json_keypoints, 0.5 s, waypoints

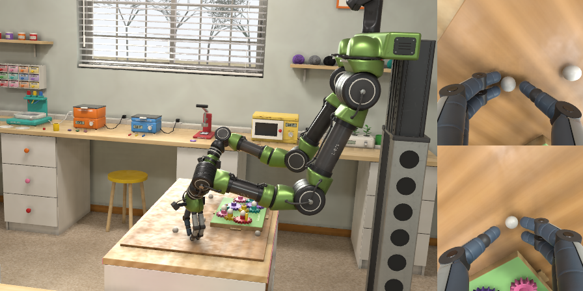R 615 -246 812, 0 1 -100, -50 -87 0, 28, tips 0 -23 146, 12 22 146, -12 22 147. L 590 235 788, 0 0 -100, 64 -77 0, 25, tips 0 22 145, 12 -21 146, -12 -21 146. Base. Camera 255 1837 1434, 16 -97 -20, -98 -17 4
{"right": {"points": [615.3, -246.7, 932.4, 627.3, -225.4, 812.5, 603.4, -266.7, 812.3], "thumb": [0.0, -22.6, 145.7], "index": [11.5, 21.9, 146.2], "middle": [-11.5, 22.5, 146.7]}, "left": {"points": [590.0, 234.9, 907.6, 604.3, 217.3, 787.6, 575.3, 252.1, 787.6], "thumb": [0.0, 21.5, 145.1], "index": [11.5, -21.1, 146.2], "middle": [-11.5, -20.5, 146.1]}, "base": [0.0, 0.0, 0.000]}

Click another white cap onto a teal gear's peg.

{"right": {"points": [615.2, -246.1, 932.0, 627.0, -225.4, 812.0, 603.0, -266.6, 812.0], "thumb": [0.0, -22.5, 145.8], "index": [11.5, 22.9, 146.1], "middle": [-11.5, 22.4, 146.9]}, "left": {"points": [588.9, 231.7, 907.8, 599.0, 220.0, 787.9, 579.4, 243.8, 787.8], "thumb": [0.0, 13.8, 145.1], "index": [11.5, -13.6, 146.2], "middle": [-11.5, -13.2, 146.1]}, "base": [-0.3, -0.1, 0.000]}
